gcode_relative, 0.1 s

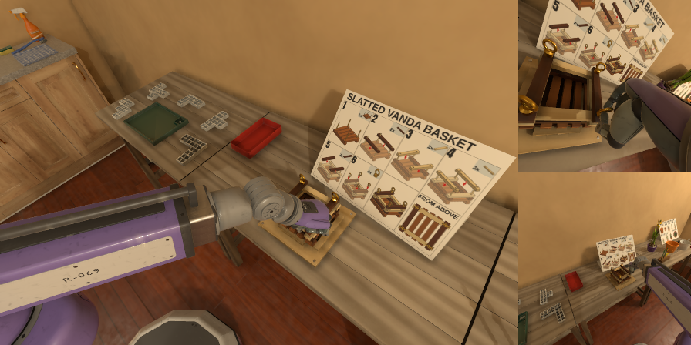R 553 -329 878, -1 2 -100, 76 -65 -2, 0, tips 18 38 104, 19 58 104, 6 36 86, -9 31 77, -18 32 69. Base. Camera 228 -480 1485, 51 45 -73, 54 -83 -14

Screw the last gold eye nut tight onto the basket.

G91 G1 X-0.7 Y0.8 Z-0.4 A-0.1 B0.1 C-11.3 S0.0
M100 (middle) 0.0 -0.9 -2.0
M100 (ring) 0.1 -0.4 -1.6
M100 (little) 0.6 -0.2 -1.1
